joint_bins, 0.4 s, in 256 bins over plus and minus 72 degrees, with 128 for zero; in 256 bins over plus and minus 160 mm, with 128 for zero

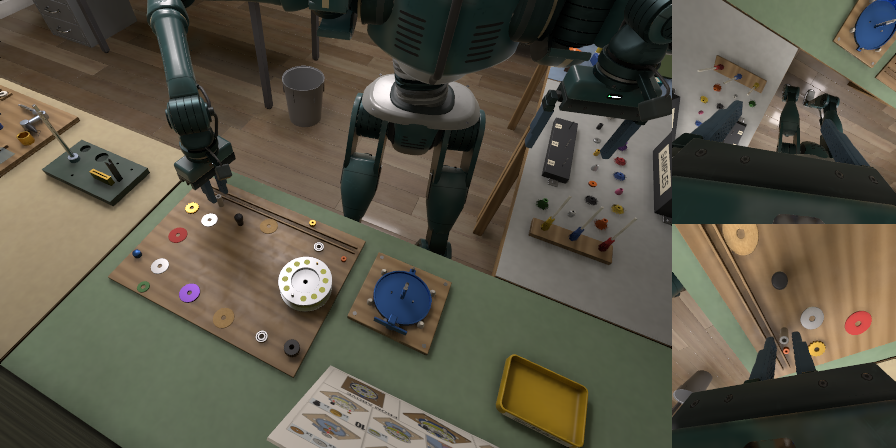R joints 53 89 -76 116 -101 70 -36, 328 -420 53, 0 0 -100, 91 -42 0, 23. L joints 98 65 -73 139 -68 103 -102, 278 222 276, 0 0 -100, 0 -100 0, 110. Torso joints 406. Base. Camera 802 -73 681, -58 -10 -81, -19 98 2

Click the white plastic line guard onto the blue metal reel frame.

125 125 126 125 125 124 129 54 128 128 128 128 128 128 128 255 128 128 128 128
